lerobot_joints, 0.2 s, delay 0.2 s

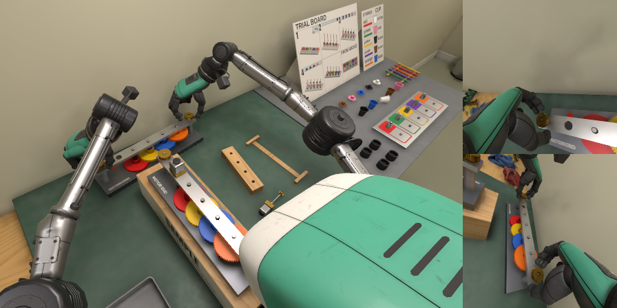R joints 121 22 -81 42 110 -76 -40, 735 -124 95, 0 0 -100, 49 87 0, 39, tips 15 20 124, 24 73 126, 6 74 126, -10 40 66, -21 39 60. L joints 123 26 -85 73 59 -101 82, 704 163 94, 0 0 -100, -74 -67 0, 39, tips 15 -20 124, 23 -73 125, 6 -73 125, -10 -40 66, -21 -39 60. Torso joints 84. Base. Camera 201 189 621, 48 -46 -75, -62 -78 8
{"right_j1.pos": 120.7, "right_j2.pos": 22.4, "right_j3.pos": -80.7, "right_j4.pos": 42.5, "right_j5.pos": 110.1, "right_j6.pos": -76.5, "right_j7.pos": -39.9, "right_grip.pos": 40, "right_thumb_x.pos": 15.1, "right_thumb_y.pos": 19.7, "right_thumb_z.pos": 124.4, "right_index_x.pos": 23.7, "right_index_y.pos": 73.2, "right_index_z.pos": 125.5, "right_middle_x.pos": 5.9, "right_middle_y.pos": 73.6, "right_middle_z.pos": 125.7, "right_ring_x.pos": -9.9, "right_ring_y.pos": 40.1, "right_ring_z.pos": 65.9, "right_little_x.pos": -20.8, "right_little_y.pos": 38.8, "right_little_z.pos": 59.7, "left_j1.pos": 122.8, "left_j2.pos": 25.8, "left_j3.pos": -84.6, "left_j4.pos": 72.8, "left_j5.pos": 59.3, "left_j6.pos": -100.6, "left_j7.pos": 82.4, "left_grip.pos": 40, "left_thumb_x.pos": 14.8, "left_thumb_y.pos": -19.7, "left_thumb_z.pos": 124.3, "left_index_x.pos": 23.2, "left_index_y.pos": -73.2, "left_index_z.pos": 125.2, "left_middle_x.pos": 6.3, "left_middle_y.pos": -73.5, "left_middle_z.pos": 125.3, "left_ring_x.pos": -9.7, "left_ring_y.pos": -39.9, "left_ring_z.pos": 66.0, "left_little_x.pos": -21.1, "left_little_y.pos": -38.9, "left_little_z.pos": 59.6, "t1.pos": 83.9, "forward.pos": 0.0, "left.pos": 0.0, "turn_left.pos": 0.0}

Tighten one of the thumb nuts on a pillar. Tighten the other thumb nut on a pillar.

{"right_j1.pos": 120.7, "right_j2.pos": 22.7, "right_j3.pos": -80.8, "right_j4.pos": 42.9, "right_j5.pos": 109.9, "right_j6.pos": -76.2, "right_j7.pos": -39.4, "right_grip.pos": 34, "right_thumb_x.pos": 15.1, "right_thumb_y.pos": 24.7, "right_thumb_z.pos": 124.4, "right_index_x.pos": 23.7, "right_index_y.pos": 68.2, "right_index_z.pos": 125.5, "right_middle_x.pos": 5.9, "right_middle_y.pos": 67.6, "right_middle_z.pos": 125.7, "right_ring_x.pos": -9.9, "right_ring_y.pos": 40.0, "right_ring_z.pos": 65.8, "right_little_x.pos": -20.6, "right_little_y.pos": 38.8, "right_little_z.pos": 59.7, "left_j1.pos": 122.7, "left_j2.pos": 26.0, "left_j3.pos": -84.6, "left_j4.pos": 73.2, "left_j5.pos": 59.2, "left_j6.pos": -100.5, "left_j7.pos": 82.6, "left_grip.pos": 35, "left_thumb_x.pos": 14.8, "left_thumb_y.pos": -24.7, "left_thumb_z.pos": 124.3, "left_index_x.pos": 23.2, "left_index_y.pos": -69.2, "left_index_z.pos": 125.1, "left_middle_x.pos": 6.3, "left_middle_y.pos": -68.5, "left_middle_z.pos": 125.3, "left_ring_x.pos": -9.7, "left_ring_y.pos": -39.8, "left_ring_z.pos": 66.1, "left_little_x.pos": -21.2, "left_little_y.pos": -39.4, "left_little_z.pos": 58.9, "t1.pos": 83.9, "forward.pos": 0.2, "left.pos": 0.0, "turn_left.pos": 0.0}
